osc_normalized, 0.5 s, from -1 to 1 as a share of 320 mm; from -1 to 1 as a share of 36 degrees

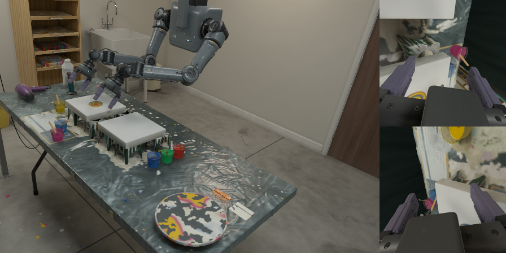R 694 -246 942, 62 2 -79, -78 -10 -62, 94. L 697 55 942, 62 -3 -78, 78 -11 62, 94. Base. Camera 1525 1424 1628, -67 -59 -45, -70 71 11

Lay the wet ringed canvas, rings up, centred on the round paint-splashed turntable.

[-0.001, 0.000, -0.013, 0.000, 0.000, 0.000, -1.00, -0.001, 0.001, -0.013, 0.000, 0.000, 0.000, -1.00, 0.000, 0.000, 0.000]
